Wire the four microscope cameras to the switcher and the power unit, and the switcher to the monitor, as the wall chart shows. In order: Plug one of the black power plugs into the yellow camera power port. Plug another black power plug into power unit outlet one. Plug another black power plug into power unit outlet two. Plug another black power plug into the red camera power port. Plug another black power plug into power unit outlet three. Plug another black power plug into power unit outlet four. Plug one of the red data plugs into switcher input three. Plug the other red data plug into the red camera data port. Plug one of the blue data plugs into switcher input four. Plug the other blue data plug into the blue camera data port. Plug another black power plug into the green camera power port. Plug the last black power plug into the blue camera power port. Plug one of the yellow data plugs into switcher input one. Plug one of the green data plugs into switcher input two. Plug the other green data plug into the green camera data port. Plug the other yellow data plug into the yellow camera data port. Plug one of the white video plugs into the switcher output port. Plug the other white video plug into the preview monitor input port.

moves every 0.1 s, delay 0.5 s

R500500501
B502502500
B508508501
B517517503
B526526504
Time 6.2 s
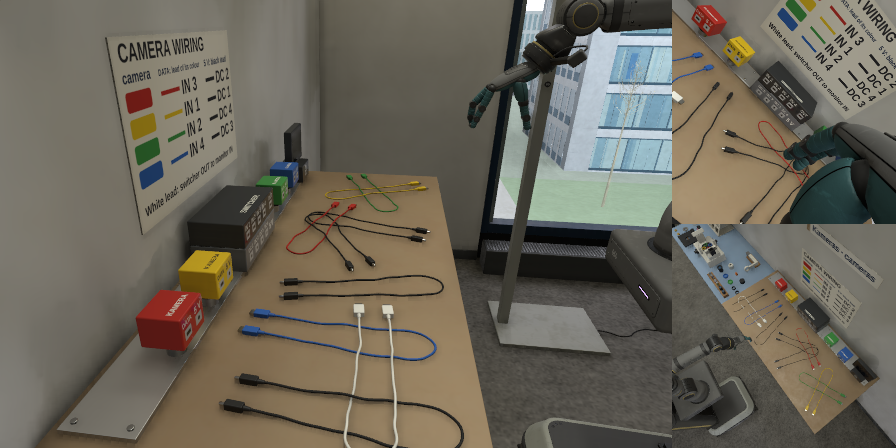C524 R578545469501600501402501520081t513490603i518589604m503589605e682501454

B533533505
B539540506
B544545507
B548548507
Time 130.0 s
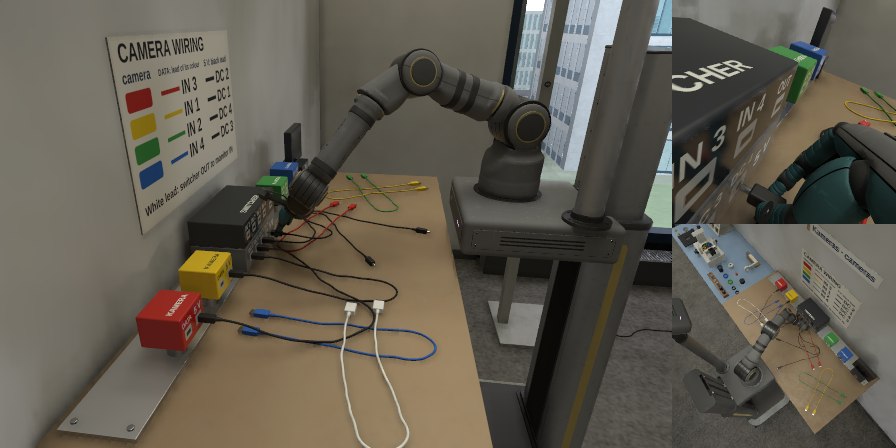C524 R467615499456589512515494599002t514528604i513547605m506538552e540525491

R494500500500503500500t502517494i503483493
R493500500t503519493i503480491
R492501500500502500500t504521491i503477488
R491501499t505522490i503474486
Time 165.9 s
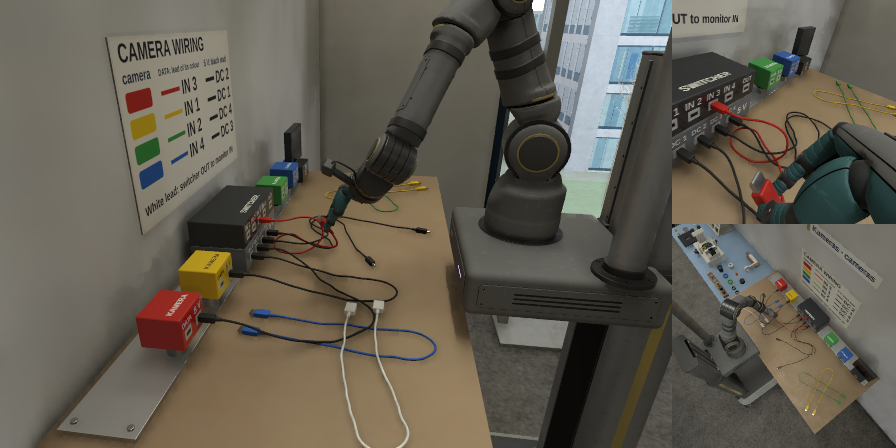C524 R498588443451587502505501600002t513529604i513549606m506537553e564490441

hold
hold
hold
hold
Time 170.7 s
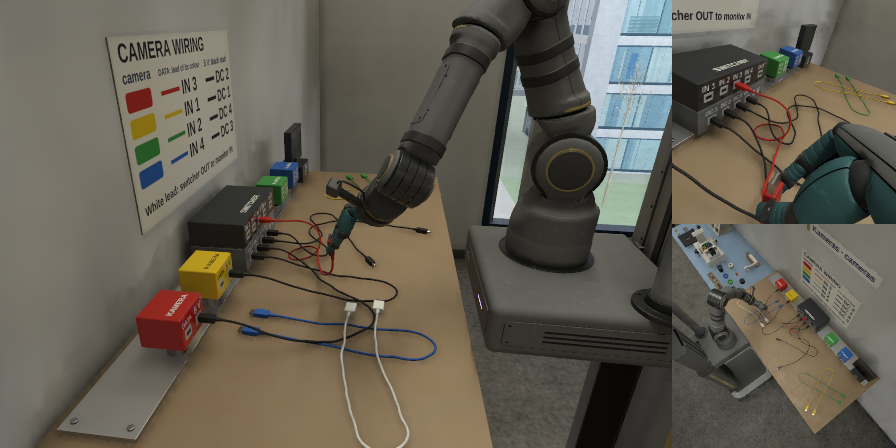C524 R500588426451587502505501600002t514529604i513549606m506537553e566490426

hold
hold
hold
hold
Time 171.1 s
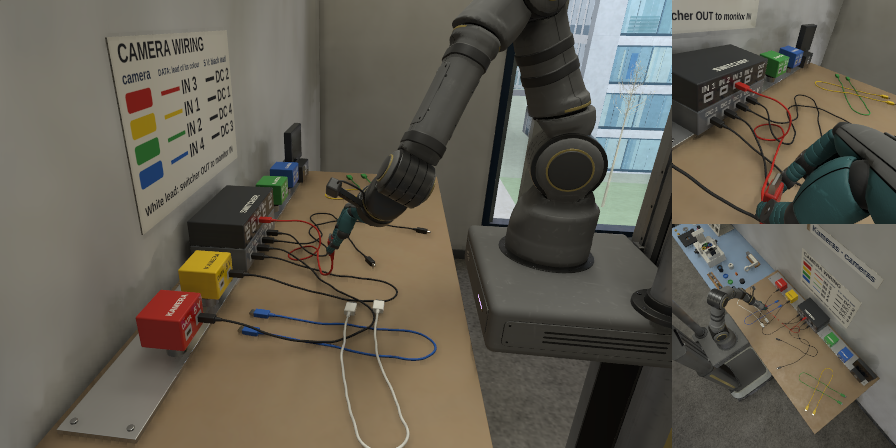C524 R500588426451587502505501600002t514529604i513549606m506537553e566490426

hold
hold
hold
hold
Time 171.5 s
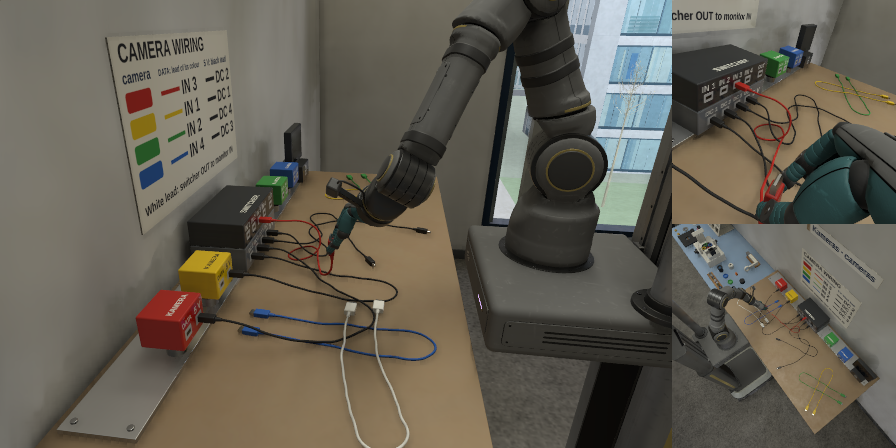C524 R500588426451587502505501600002t514529604i513549606m506537553e566490426

hold
hold
hold
Rt500511496
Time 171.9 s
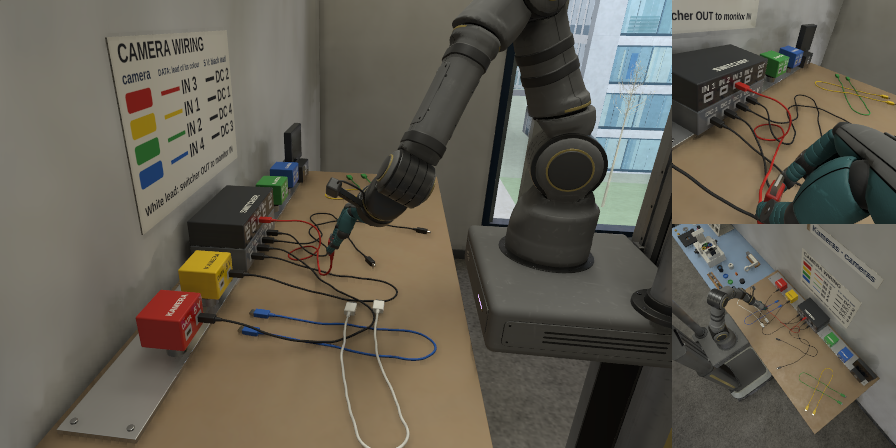C524 R500588426451587502505501600002t514529604i513549606m506537553e566490426

hold
hold
hold
hold
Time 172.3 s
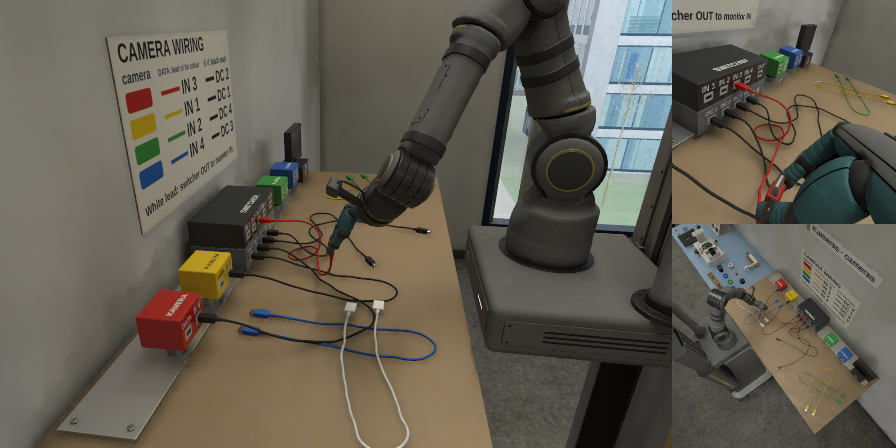C524 R500588426451587502505501600002t514529604i513549606m506537553e566490426

hold
hold
hold
hold
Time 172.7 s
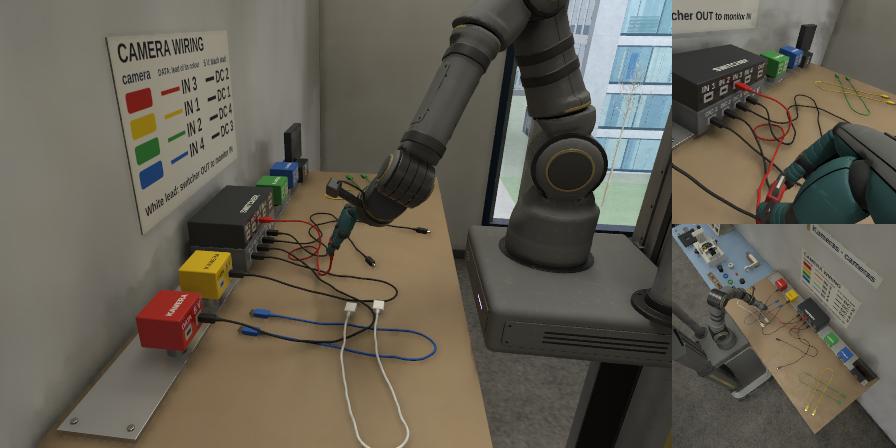C524 R500588426451587502505501600002t513529604i513549606m506537553e566490426

hold
hold
hold
hold
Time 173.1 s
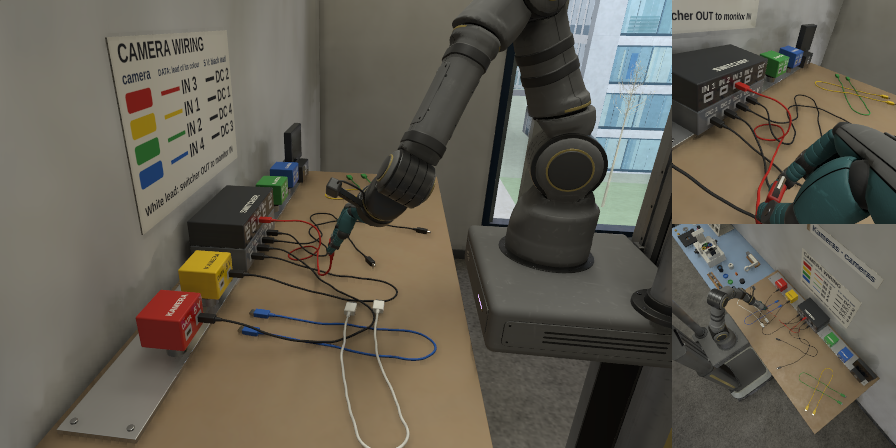C524 R500588426451587502505501600002t513529604i513549606m506537553e566490426

hold
hold
hold
hold
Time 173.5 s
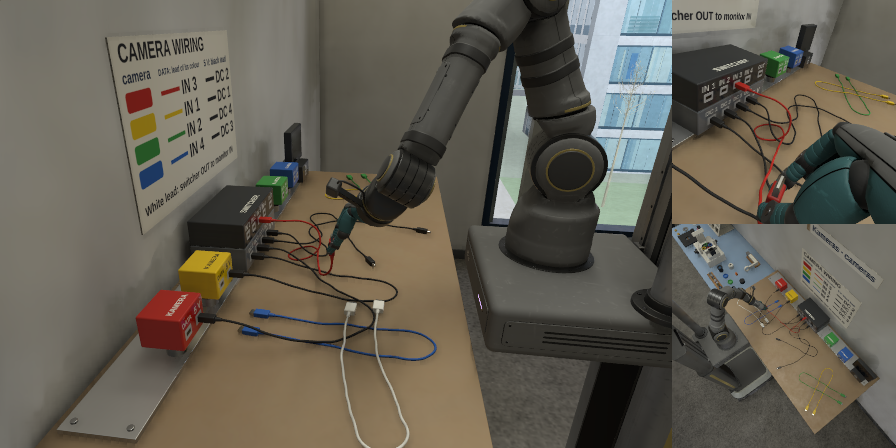C524 R500588426451587502505501600002t513529604i513549606m506537553e566490426

hold
hold
hold
hold
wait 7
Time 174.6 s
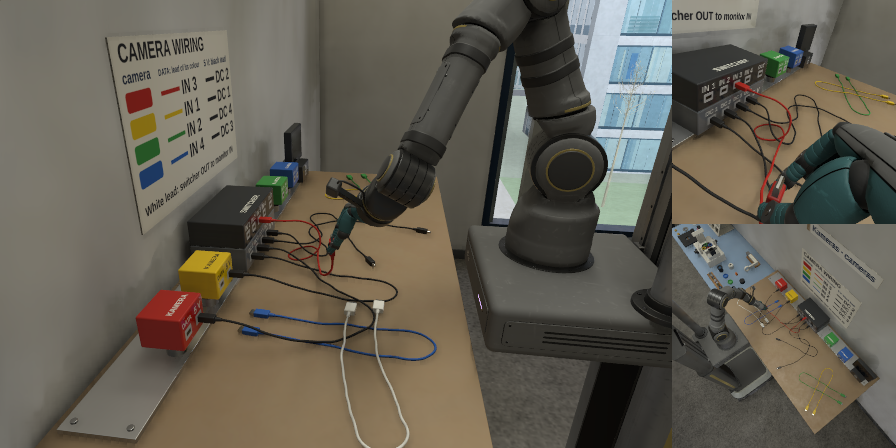C524 R500588426451587502505501600002t513529604i513549606m506537553e566490426

hold
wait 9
Rt502511497i502487495
hold
hold
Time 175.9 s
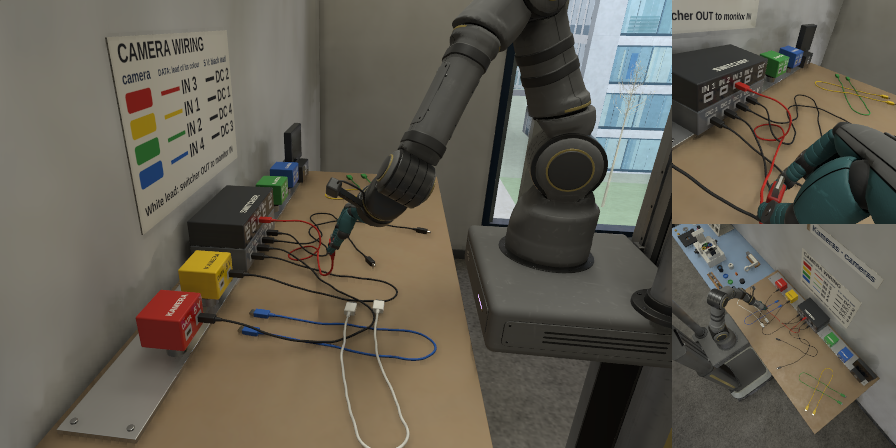C524 R500588426451587502505501600002t513529604i513549606m506537553e566490426

hold
hold
hold
hold
hold
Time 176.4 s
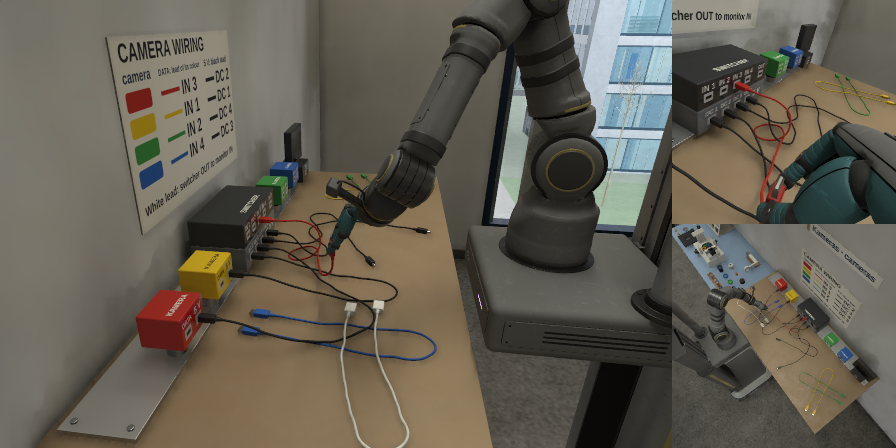C524 R500588426451587502505501600002t514529604i513549605m506537553e566490426

hold
hold
hold
hold
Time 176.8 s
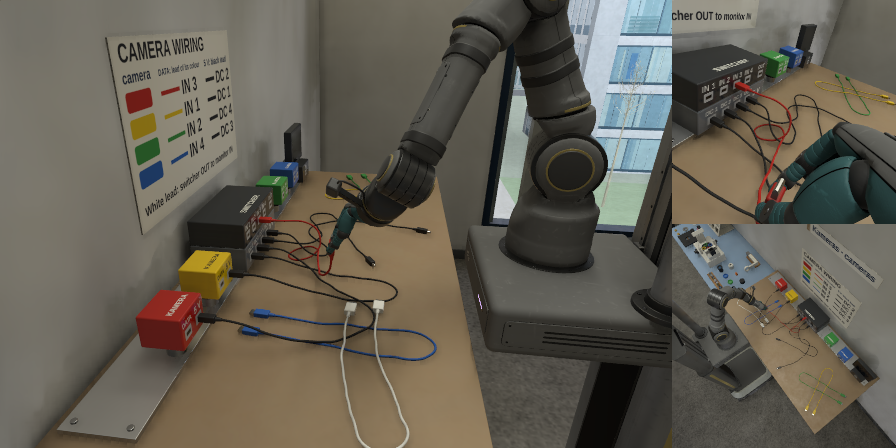C524 R500588426451587502505501600002t514528605i513548605m506537553e566490426

R499501499500497500500
R498502496500493500500
R496504492500488500500
R494506489500483500500
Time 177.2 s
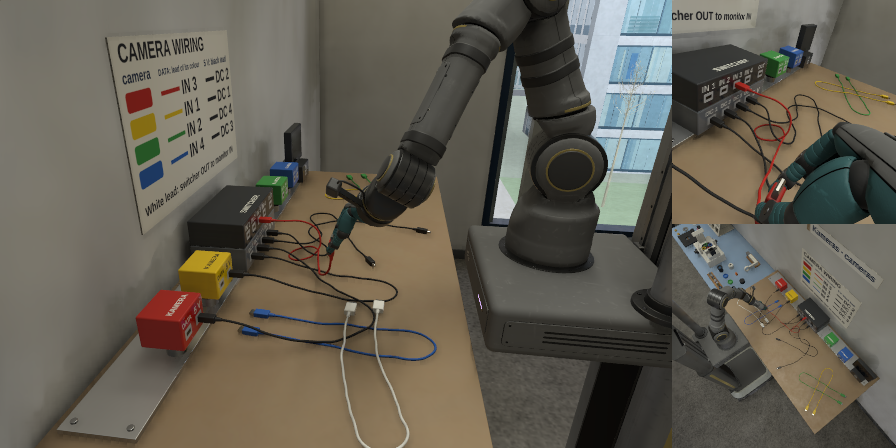C524 R500588426451587502505501600002t514528605i513548605m506537553e566490426

R492507487500480500500
R491508486499477500500t500513496i502489496
R491508485499477500500
R491508485499476500500
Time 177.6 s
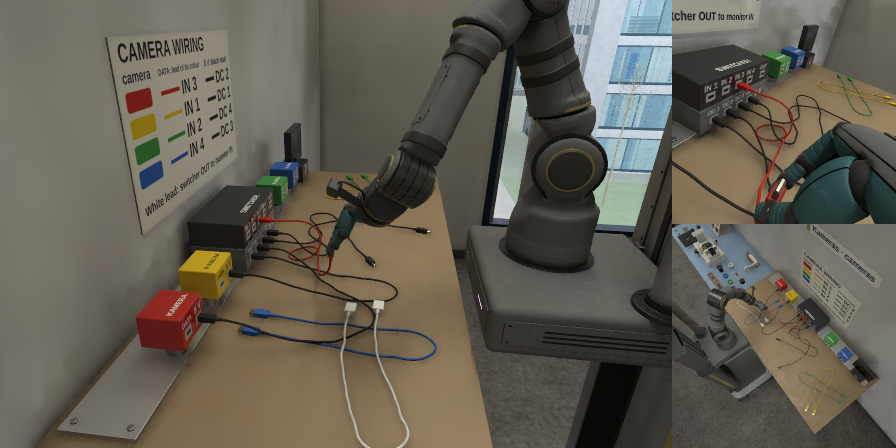C524 R499588425451587500502501600002t514528605i513548605m506537553e566490426

R492508485500477500500
R492509485500476500500
R492509485500477500500
R491510485499476500500
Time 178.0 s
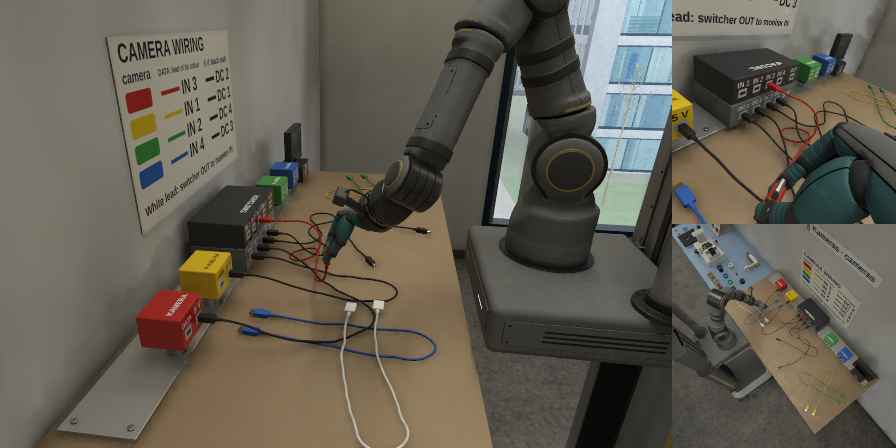C524 R497590421452587490481501598002t514528605i513548605m506537553e566489426

R490512484499477500500
R489514483499476500500
R489517481500476500500t501516494i502486494
R488518481500476500500t501514495i502488495
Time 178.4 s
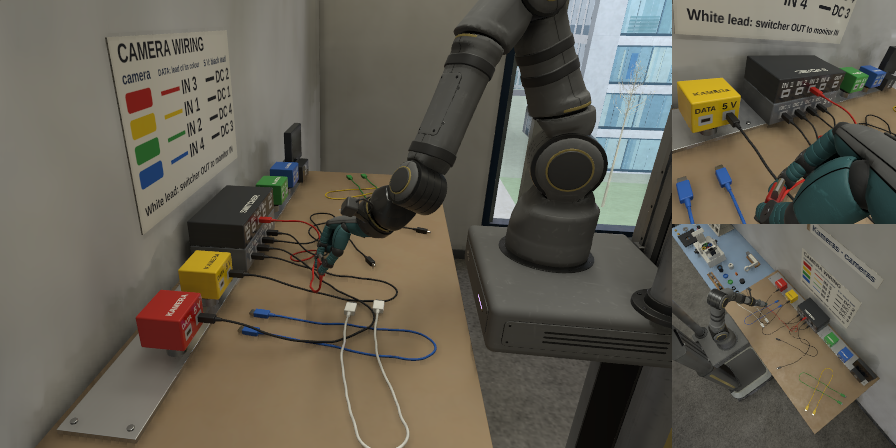C524 R494593416456587479458501591002t514528605i513549605m506537553e565490427

R488519481500477500500t502517494i503485494
R488518481499477500500t502519492i503482492
R488519481499480500500t502521491i504480491
R488519480499483500500t503523490i502477489
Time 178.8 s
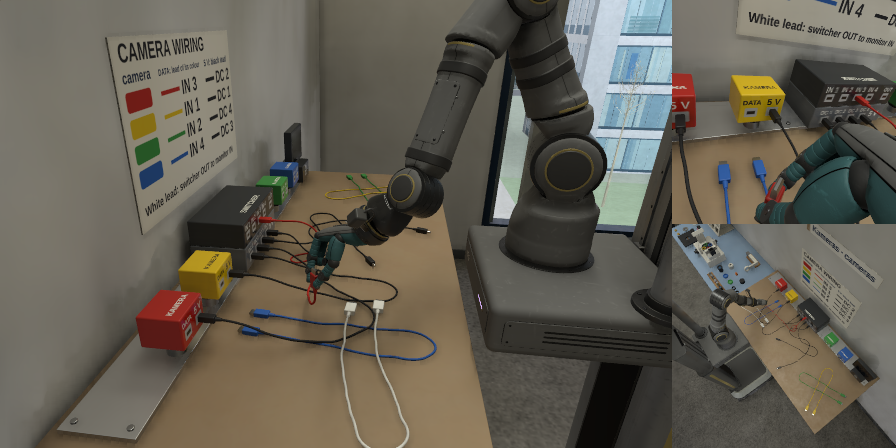C524 R491597410463587468437501577002t514528605i513549605m506537553e561492429

R488520479500489500500t506520491i499478489
R487521478t507518493i503481492
R487522478t505511496i502488496m500501499
R487522478t503511496
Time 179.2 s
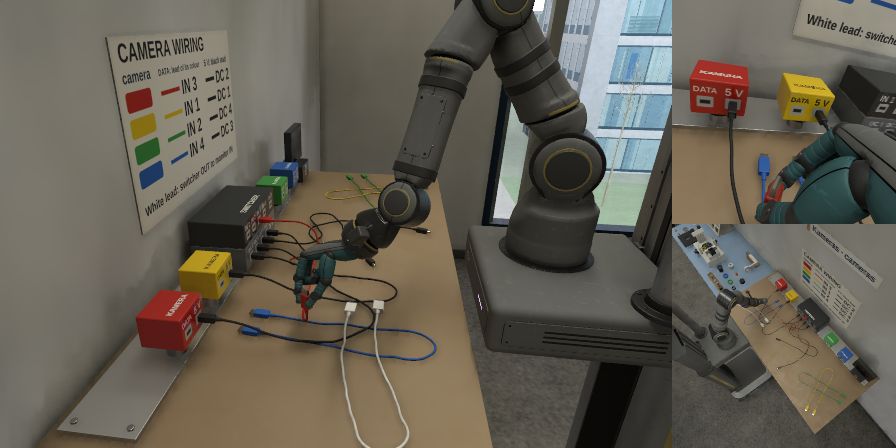C524 R487603403472587460420501560000t513530604i519549606m506537553e554497433

R487522478t501511496e475525495
R487520477e477525493
R486518476499500500500e480524491
R486516474
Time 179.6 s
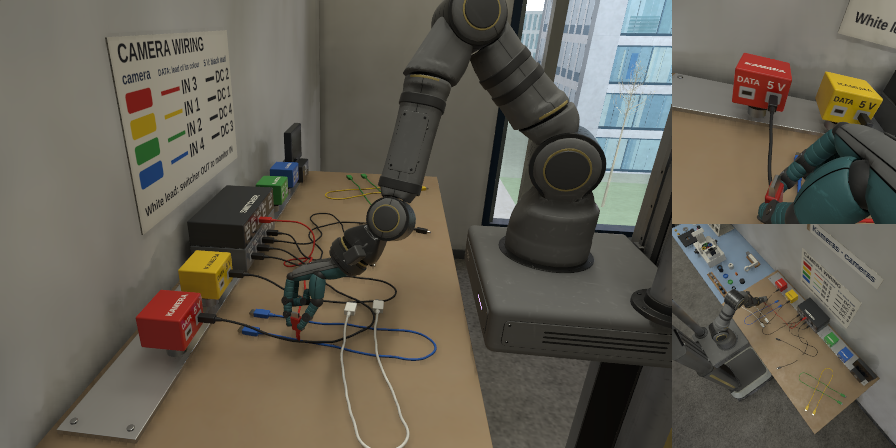C524 R484609397477587457413502549001t514530604i513549605m506537553e546503434

R487514475
R488511477
R490508483
R492505487
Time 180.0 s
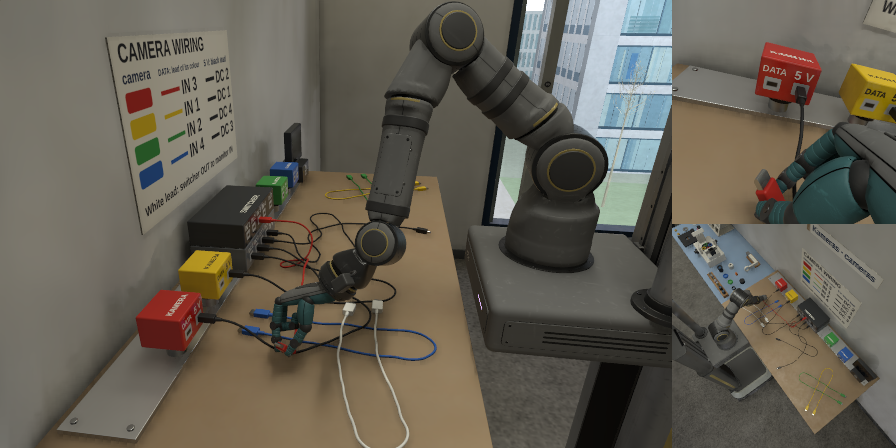C524 R480615390477588457413501549000t515530604i513548605m506538552e539510431

hold
hold
hold
hold
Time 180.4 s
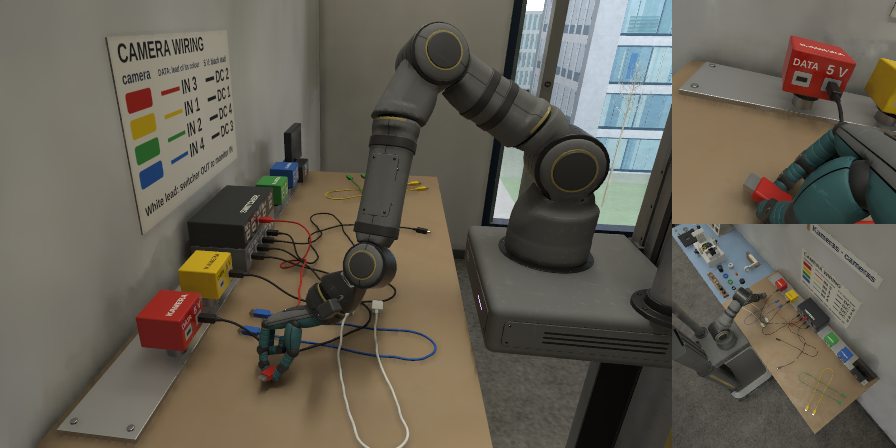C524 R476619383477587457413502549000t514531604i513547605m506538552e535515428

hold
hold
hold
hold
